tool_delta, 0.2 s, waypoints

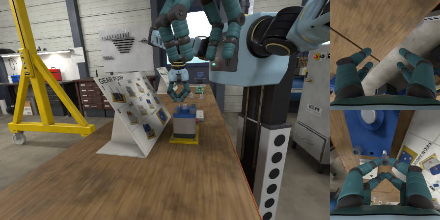R 55 144 708, 1 97 24, -100 0 4, 11, tips 19 -14 130, 19 14 131, -19 6 130, -19 -4 129. L 55 -16 258, 0 100 0, 88 0 47, 57, tips 18 37 131, 19 -36 131, -19 -37 131, -19 37 131. Base. Camera 294, -1 27 96, 100 5 0

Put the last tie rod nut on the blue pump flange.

R502499508499503500489t500513495i500480490m500481490r500517489 L500500500500500500501t500501500i500500500r500500500 B500500500
